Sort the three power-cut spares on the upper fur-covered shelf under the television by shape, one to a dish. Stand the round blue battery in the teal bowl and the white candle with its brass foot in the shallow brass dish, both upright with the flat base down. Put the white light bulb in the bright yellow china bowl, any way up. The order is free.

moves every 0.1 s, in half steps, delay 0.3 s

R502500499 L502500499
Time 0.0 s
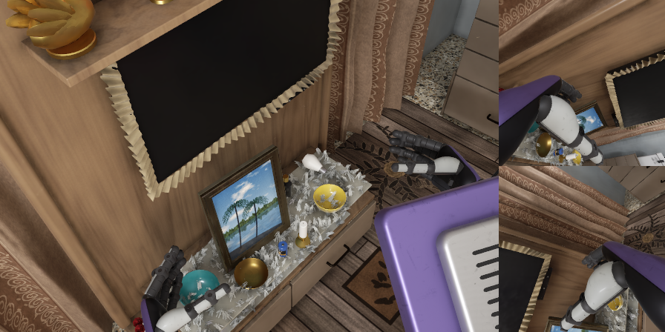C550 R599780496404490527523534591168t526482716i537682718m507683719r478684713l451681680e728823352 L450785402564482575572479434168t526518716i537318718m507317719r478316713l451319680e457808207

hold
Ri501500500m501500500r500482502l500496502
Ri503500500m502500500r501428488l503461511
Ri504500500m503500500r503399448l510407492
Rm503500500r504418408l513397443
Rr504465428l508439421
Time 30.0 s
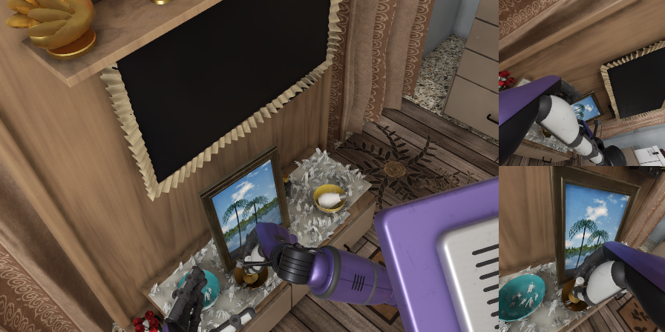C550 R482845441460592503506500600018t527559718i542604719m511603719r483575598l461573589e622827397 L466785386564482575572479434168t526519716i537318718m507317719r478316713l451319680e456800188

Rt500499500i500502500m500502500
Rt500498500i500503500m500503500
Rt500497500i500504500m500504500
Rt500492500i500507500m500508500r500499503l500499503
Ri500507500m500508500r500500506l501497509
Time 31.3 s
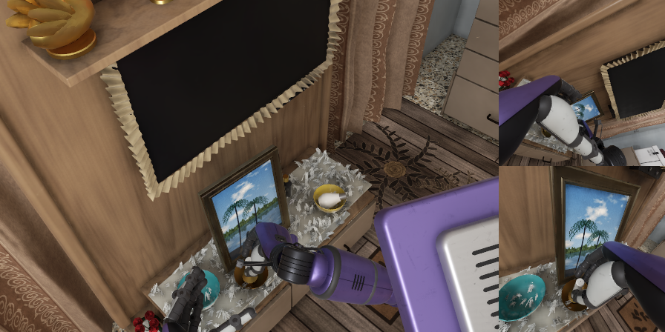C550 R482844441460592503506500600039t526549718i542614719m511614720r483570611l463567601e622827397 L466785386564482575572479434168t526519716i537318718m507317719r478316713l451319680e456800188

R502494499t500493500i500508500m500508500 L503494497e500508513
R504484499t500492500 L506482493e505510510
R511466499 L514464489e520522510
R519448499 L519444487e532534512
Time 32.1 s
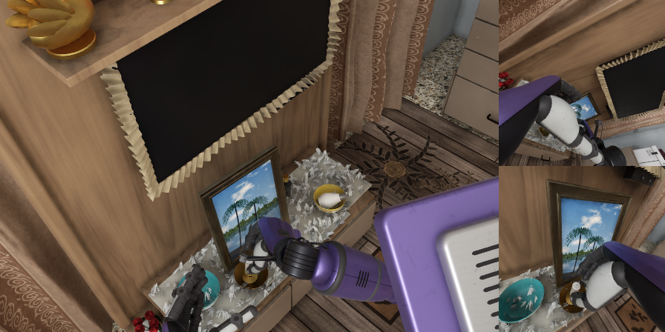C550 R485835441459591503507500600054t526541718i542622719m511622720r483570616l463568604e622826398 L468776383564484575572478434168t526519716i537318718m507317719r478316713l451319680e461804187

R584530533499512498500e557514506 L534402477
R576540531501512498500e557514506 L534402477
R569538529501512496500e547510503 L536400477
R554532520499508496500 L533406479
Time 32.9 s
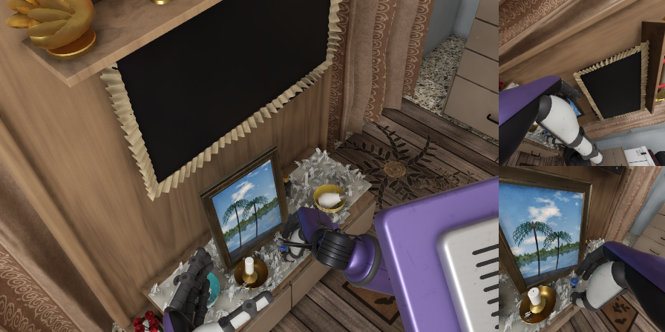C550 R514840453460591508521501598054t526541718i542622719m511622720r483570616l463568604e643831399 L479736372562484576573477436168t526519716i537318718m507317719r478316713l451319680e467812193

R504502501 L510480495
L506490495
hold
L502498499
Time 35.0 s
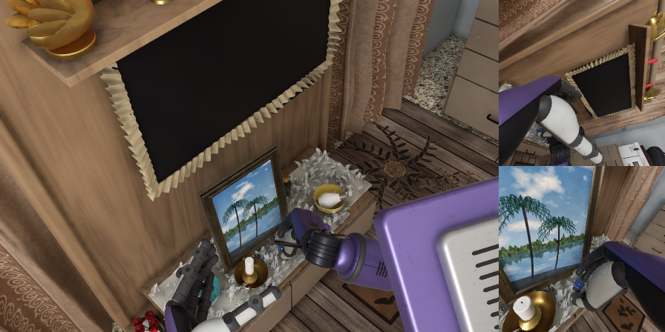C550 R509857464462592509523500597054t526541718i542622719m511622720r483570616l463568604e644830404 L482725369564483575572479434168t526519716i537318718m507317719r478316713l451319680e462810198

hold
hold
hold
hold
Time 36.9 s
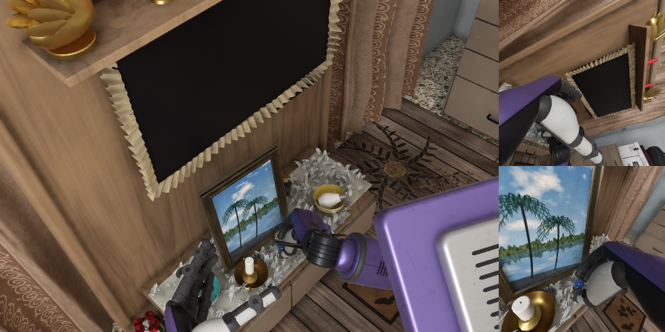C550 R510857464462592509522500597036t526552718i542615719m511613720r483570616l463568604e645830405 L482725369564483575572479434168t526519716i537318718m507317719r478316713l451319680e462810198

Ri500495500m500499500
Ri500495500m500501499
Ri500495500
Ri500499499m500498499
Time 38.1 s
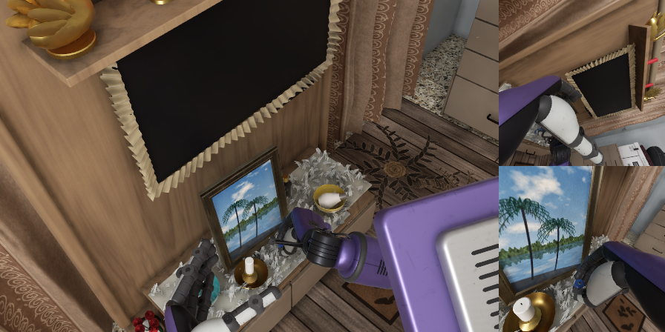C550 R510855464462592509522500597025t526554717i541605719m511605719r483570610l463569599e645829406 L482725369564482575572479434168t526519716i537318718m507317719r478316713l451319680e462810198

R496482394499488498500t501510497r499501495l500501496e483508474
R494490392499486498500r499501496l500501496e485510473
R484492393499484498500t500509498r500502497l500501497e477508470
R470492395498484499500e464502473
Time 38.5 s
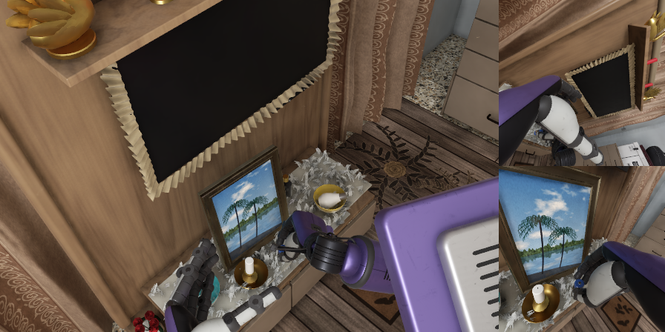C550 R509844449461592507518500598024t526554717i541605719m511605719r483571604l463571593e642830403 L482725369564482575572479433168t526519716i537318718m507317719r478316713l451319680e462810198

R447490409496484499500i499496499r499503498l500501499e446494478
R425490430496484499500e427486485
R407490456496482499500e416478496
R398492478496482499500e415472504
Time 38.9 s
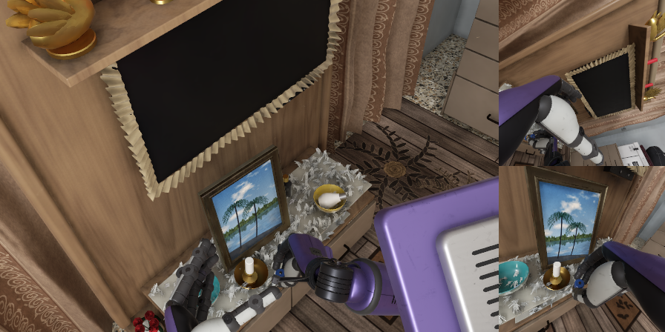C550 R505841426461592505508498600024t526554717i542604719m511605719r483573599l462573589e639832397 L482725369564482575572479434168t526519716i537318718m507317719r478316713l451319680e462810198

R392490497496482501500e417466511
R393488510497484503500e425462515
R395490517499484504500e432460518
R398490522500486506500e438452540
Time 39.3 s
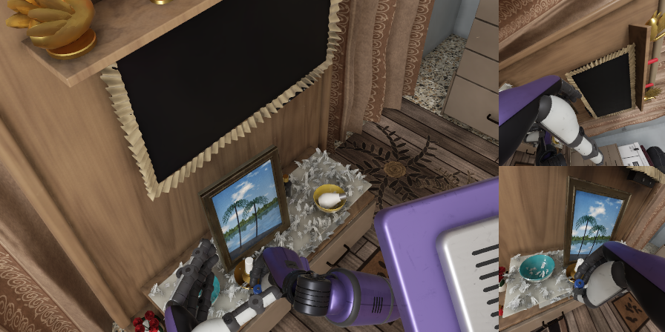C550 R486840416463593500496499600024t526554717i542604719m511605719r482575598l461573589e623828395 L482725369564483575572479434168t526519716i537318718m507317719r478316713l451319680e462810198

R400490522500486506500e440444553
R399494524500488506500e442436556
R408494521500490508500e447438551
R428496518502492509500e461442549
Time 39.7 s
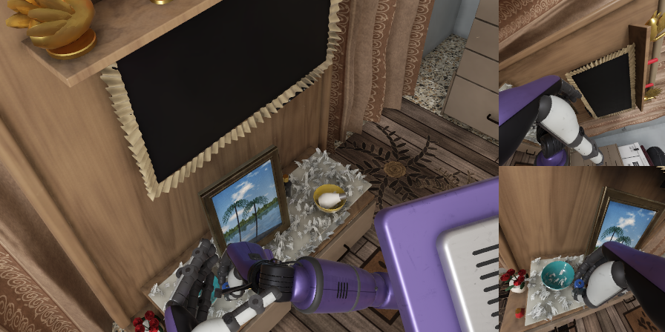C550 R462838418465594494485501599024t526554717i542604719m511605719r482575598l461573589e606818400 L482725369564483575572479434168t526519716i537318718m507317719r478316713l451319680e462810198

R453502511e478458539
R475508507500496508500
R493510502
R501508502
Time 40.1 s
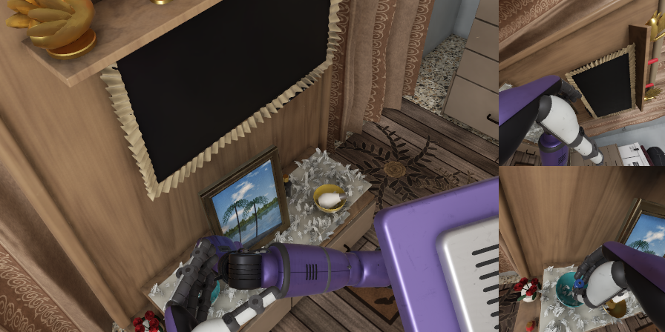C550 R443838423466594491477501597024t526554717i542604719m511605719r482575598l461573589e593804410 L482725369564483575572479434168t526519716i537318718m507317719r478316713l451319680e462810198

R501502502
hold
hold
hold
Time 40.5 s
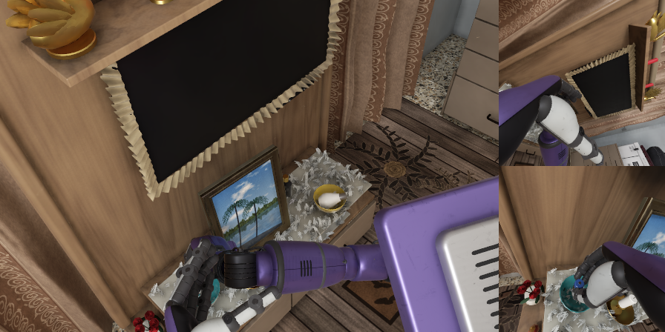C550 R439840424464593490475501597024t526554717i542604719m511605719r482575598l461573589e593802413 L482725369564483575572479434168t526519716i537318718m507317719r478316713l451319680e462810198

R501512498
R501524498
R500540500502500501500
R500546500
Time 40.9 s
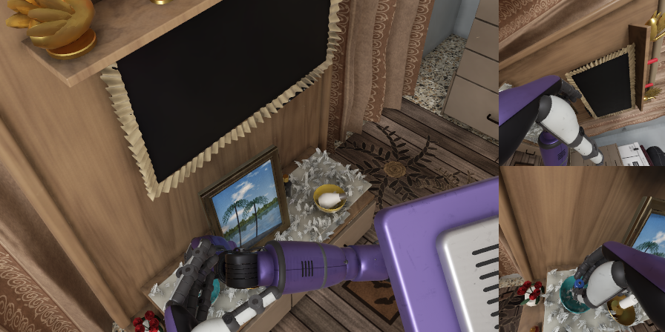C550 R439840424463593490476500597024t526554717i542604719m511605719r482575598l461573589e593802413 L482725369564483575572479434168t526519716i537318718m507317719r478316713l451319680e462810198

R502546499
R502538499e499502496
R502528499
R502520499
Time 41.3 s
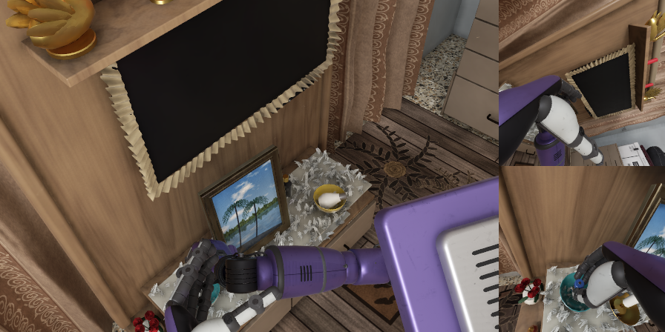C550 R438848424464593491475500597024t526554717i542604719m511605719r482575598l461573589e594804411 L482725369564483575572479434168t526519716i537318718m507317719r478316713l451319680e462810198

R502514501
R502508501
R501504498
hold
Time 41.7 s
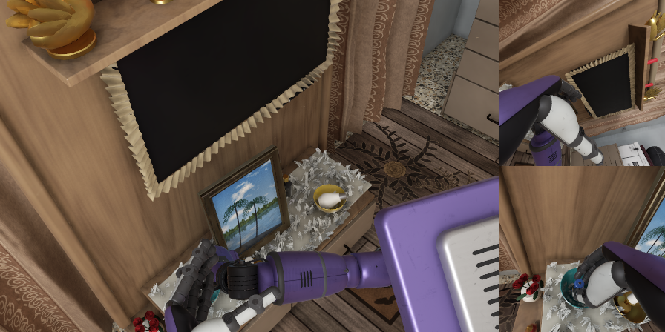C550 R438854424463593491475500597024t526554717i542604719m511605719r482575598l461573589e596806410 L482725369564483575572479434168t526519716i537318718m507317719r478316713l451319680e462810198

hold
hold
Rt501507498m500496498
Rt500502500i500499500m500499500
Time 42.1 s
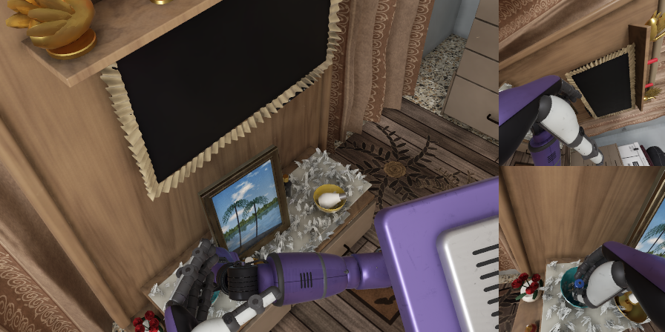C550 R438856424463593491475500597024t526554717i542604719m511605719r482575598l461573589e596806410 L482725369564483575572479434168t526519716i537318718m507317719r478316713l451319680e462810198

Rt500499500i500501500m500501500l500500501
Rt500498500i500502500m500502500l500500501
Rt500497500i500504500m500503500l501500500
Rt500496500i500504500m500504500l501500500
Rt500496500i500507500m500507500r500499503l501497506
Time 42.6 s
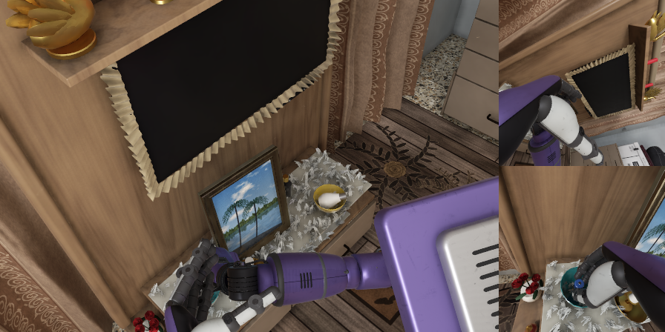C550 R438856424463593491475500597027t526553717i542605719m511606719r482575598l461573589e596806410 L482725369564483575572479434168t526519716i537318718m507317719r478316713l451319680e462810198

Rt500499500m500506500r501496511l501499506
Rr500498507l501498506
Rr500499504l502496506
Rr500500504l502496506
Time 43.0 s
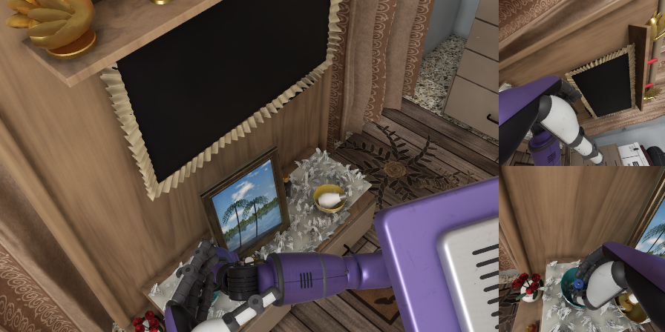C550 R438856424463593491475500597038t526548717i542612719m511612719r482574601l461571593e596806410 L482725369564483575572479434168t526519716i537318718m507317719r478316713l451319680e462810198

Rl501499507
Rr500500504l501500503
Rr500500504l500501502
hold
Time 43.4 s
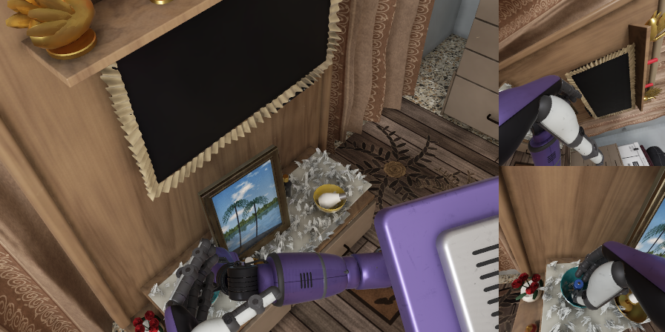C550 R438856424463593491475500597039t526549717i542614719m511614719r483571610l463567601e596806410 L482725369564483575572479434168t526519716i537318718m507317719r478316713l451319680e462810198

R502498501t500496500i500505500m500505500r500499503
R502488501t500487500i500514500m500513500l501500501
R502470499t501480500i500521500m500520500
R503444497t501480500i500520500m500520500
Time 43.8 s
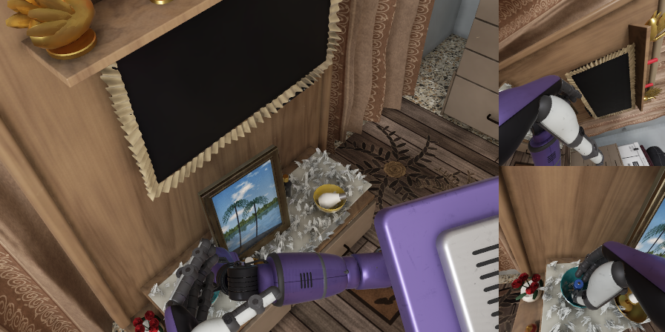C550 R438856424463593491475500597039t526549717i542614719m511614719r483571614l462568604e596806410 L482725369564483575572479434168t526519716i537318718m507317719r478316713l451319680e462810198

R511424493501500498500e481478513
R535426479e497488518
R562440468e516504515
R581464466e536518513
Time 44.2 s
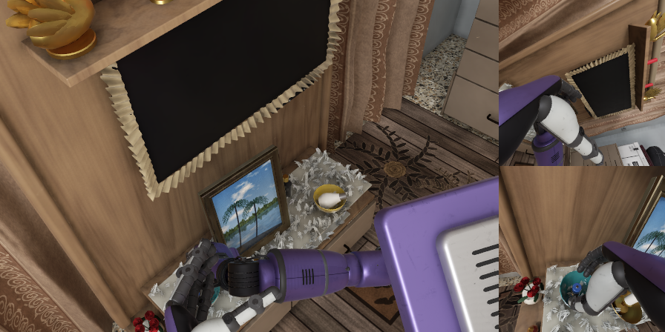C550 R439847424462592491476499597085t527527718i542638719m511638719r483570615l463568604e596805411 L482725369564482575572479434168t526519716i537318718m507317719r478316713l451319680e462810198

R590480472e548524514
R596486487e554522520
R598482506e558514530
R598478521e558506536
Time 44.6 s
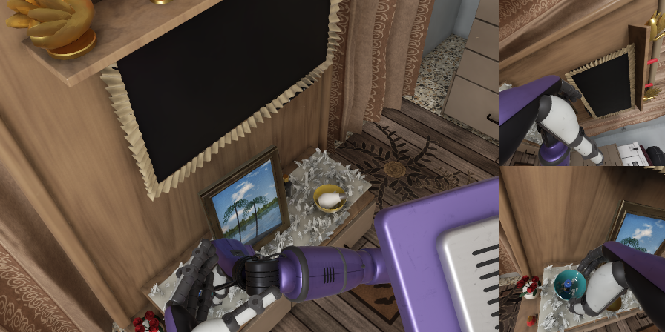C550 R453835418462592493477498597090t527524717i542640719m511640719r483570615l463568604e602807414 L482725369564482575572479433168t526519716i537318718m507317719r478316713l451319680e462810198

R596478528e558502538
R592478533e556500537
R591476537e556496537
R585476538e552494534
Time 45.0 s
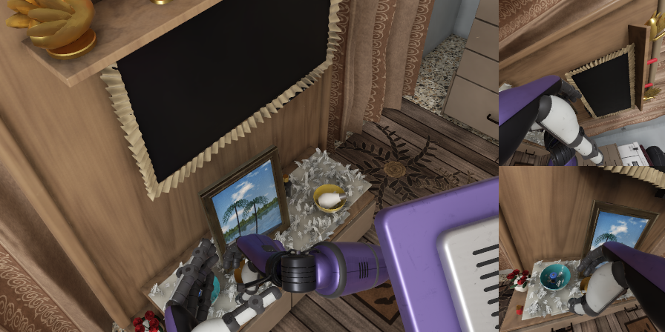C550 R475830419461592493476498597090t527524717i542640719m511640719r483570616l463568604e618813420 L482725369564482575572479433168t526519716i537318718m507317719r478316713l451319680e462810198

R577478535e547492531
R557486525e531492524
R537490515e514492517
R519498508e498492508
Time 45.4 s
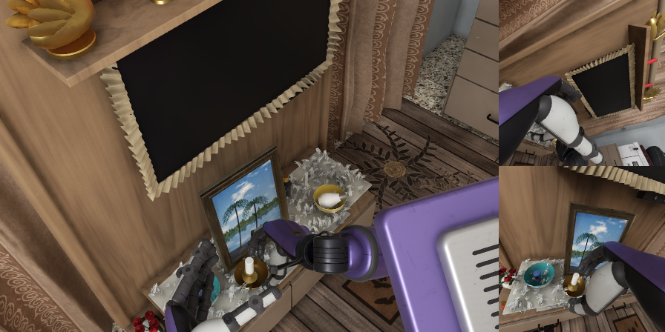C550 R494824427461592492476499597090t527524717i542640719m511640719r483570615l463568605e634814428 L482725369564482575572479433168t526519716i537318718m507317719r478316713l451319680e462810198

R510500503
hold
hold
hold
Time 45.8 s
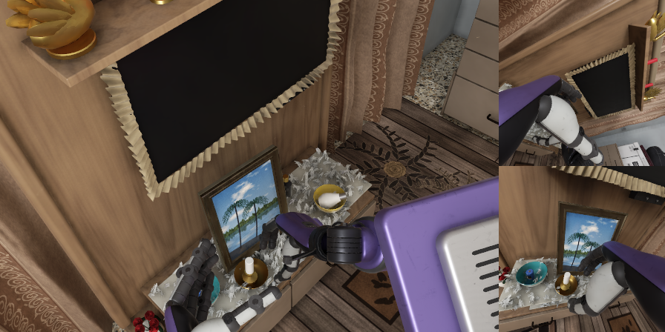C550 R501822430462592491476499597090t527524717i542640719m511640719r483570616l463568605e641813431 L482725369564482575572479434168t526519716i537318718m507317719r478316713l451319680e462810198

hold
hold
hold
hold
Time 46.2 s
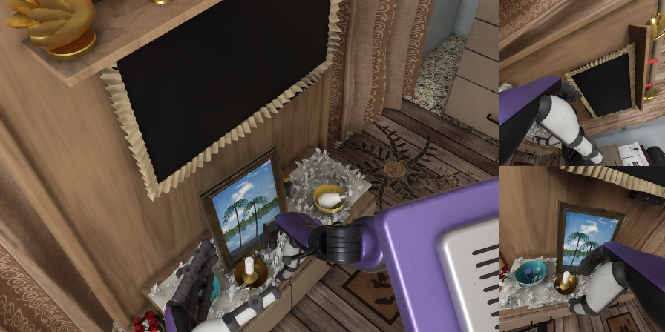C550 R502822430463593491476500597090t527524717i542640719m511640719r483570616l463568605e641813431 L482725369564483575572479434168t526519716i537318718m507317719r478316713l451319680e462810198

hold
hold
hold
hold
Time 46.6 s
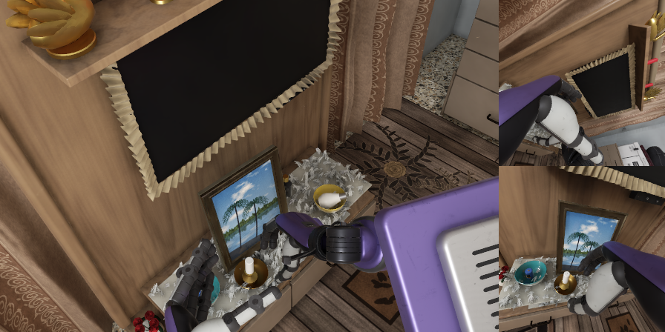C550 R502822430464593491476500597090t527524717i542640719m511640719r483570616l463568605e641813431 L482725369564483575572479434168t526519716i537318718m507317719r478316713l451319680e462810198

hold
hold
hold
hold
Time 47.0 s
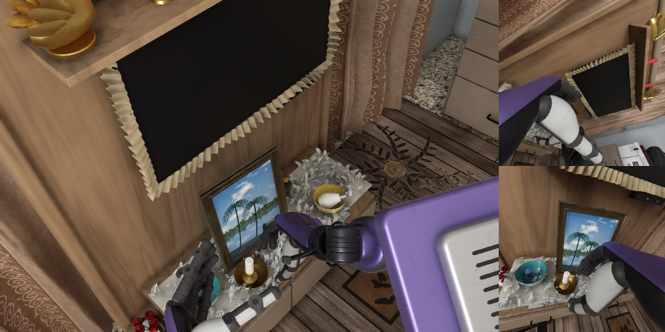C550 R502822430464593491476500597090t527524717i542640719m511640719r483570616l463568605e641813431 L482725369564483575572479434168t526519716i537318718m507317719r478316713l451319680e462810198

done
